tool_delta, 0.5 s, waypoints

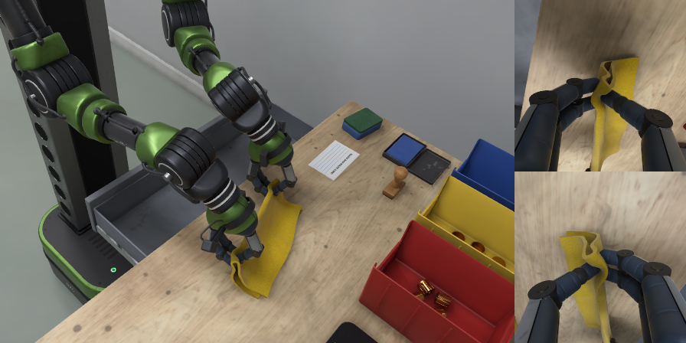R 32 738 489, 14 99 -6, -91 15 38, 0, tips 0 -8 142, 12 7 144, -12 7 144. L 103 739 662, 14 99 -5, 92 -15 -37, 0, tips 0 8 142, 12 -8 144, -12 -7 144. Camera 1706, 7 72 69, 100 -10 0

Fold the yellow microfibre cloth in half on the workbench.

R501527521505499500500t500525484i500481490m500481490 L499473521495500500501t500476484i500521489m500519490
